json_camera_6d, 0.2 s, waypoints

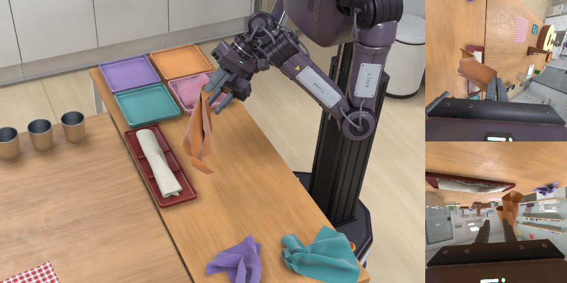R 2 -101 1890, -58 72 -39, 80 42 -43, 27. L -6 -138 1667, -62 73 29, -66 -30 -69, 2. Base. Camera 1339, 3 -74 -67
{"right": {"position": [0.002, -0.101, 1.890], "rotation": [0.141, 0.559, 0.817, 0.802, 0.419, -0.426], "gripper": 0.027}, "left": {"position": [-0.006, -0.138, 1.667], "rotation": [0.414, 0.617, -0.669, -0.664, -0.298, -0.686], "gripper": 0.002}, "base": [0.000, 0.000, 0.000]}

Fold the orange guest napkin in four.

{"right": {"position": [0.007, -0.083, 1.873], "rotation": [0.143, 0.591, 0.794, 0.753, 0.456, -0.475], "gripper": 0.027}, "left": {"position": [-0.006, -0.138, 1.667], "rotation": [0.414, 0.617, -0.670, -0.664, -0.299, -0.685], "gripper": 0.004}, "base": [0.000, 0.000, 0.000]}
